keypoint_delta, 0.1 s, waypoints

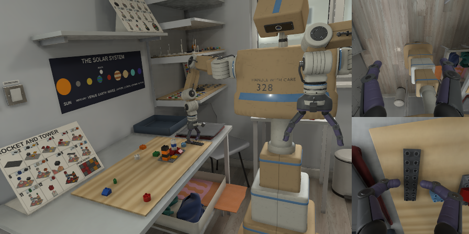R 59 572 1407, -1 100 0, -60 -1 -80, 39, tips 0 -28 130, 0 27 130. L 397 311 699, 0 100 0, -88 0 48, 126, tips 0 75 146, 0 -74 147. Base. Camera 591, -3 27 96, 100 10 0

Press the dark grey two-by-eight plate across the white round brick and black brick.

R501511499502499505497499497t500499500i500500500 L500500500500500500500500500 B499500500
